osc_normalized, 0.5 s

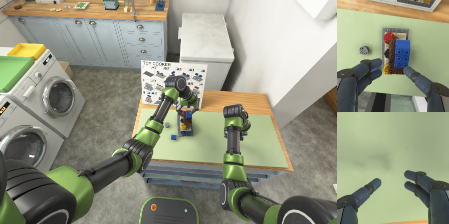R 522 -330 76, 0 0 -100, 4 100 0, 42, tips 0 -30 145, 12 29 146, -12 29 146. L 598 -52 166, 0 0 -100, 5 -100 0, 39, tips 0 29 146, 12 -28 147, -12 -28 147. Base. Camera 106 4 884, 56 5 -83, 9 -100 0

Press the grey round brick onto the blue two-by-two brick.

[0.000, 0.003, 0.001, 0.000, 0.000, 0.000, 0.33, 0.000, 0.000, 0.000, 0.000, 0.000, 0.000, 0.000, 0.000, 0.000, -0.060, 0.487, -0.190, -0.009, -0.003, -0.120, 0.37, 0.000, 0.000, 0.000, 0.000, 0.000, 0.000, 0.000, 0.000, 0.000, 0.000, 0.000, 0.000]
